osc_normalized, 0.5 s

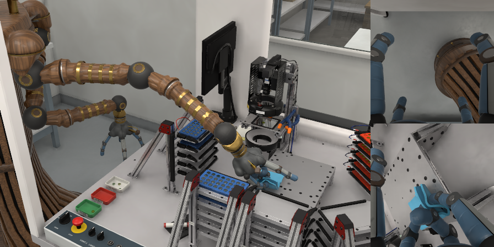R 928 -725 923, 58 -13 -81, -60 61 -52, 81, tips 0 -127 172, 4 0 176, 0 -26 114, -17 0 181. L 440 13 687, 0 0 -100, 0 -100 0, 195, tips 0 110 179, 110 0 179, 0 -110 179, -110 0 179. Camera 319 -1953 1950, 20 85 -49, 97 -23 -1

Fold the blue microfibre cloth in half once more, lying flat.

[0.075, 0.113, 0.103, -0.172, 0.127, 0.005, 0.17, 0.000, 0.000, 0.000, 0.000, 0.000, 0.000, 0.000, 0.000, 0.000, 0.000, 0.000, 0.000, 0.000, 0.000, 0.000, 0.000, 0.000, 0.000, -1.00, 0.000, 0.000, 0.000, 0.000, 0.000, 0.000, 0.000, 0.000, 0.000, 0.000, 0.000, 0.000]
